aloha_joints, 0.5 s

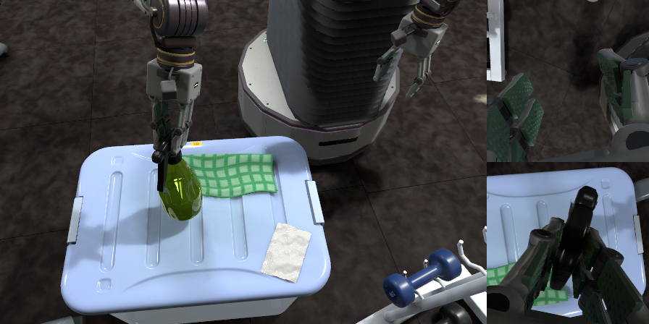R joints 39 78 -34 104 62 -81 49, 592 -531 671, 38 -21 -90, -47 -88 0, 21. L joints 79 32 -85 115 76 -85 31, 464 -6 622, 11 -13 -99, -78 -63 0, 70. Torso joints 14. Camera 1094 -486 1276, -57 11 -81, 17 98 1
[1.385, 0.565, -1.482, 2.010, 1.332, -1.477, 0.544, 0.62, 0.686, 1.353, -0.599, 1.820, 1.088, -1.415, 0.863, 0.19, 0.014]

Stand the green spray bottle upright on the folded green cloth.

[1.385, 0.565, -1.482, 2.010, 1.332, -1.477, 0.544, 0.62, 0.653, 1.377, -0.598, 2.103, 1.045, -1.570, 1.243, 0.00, 0.014]
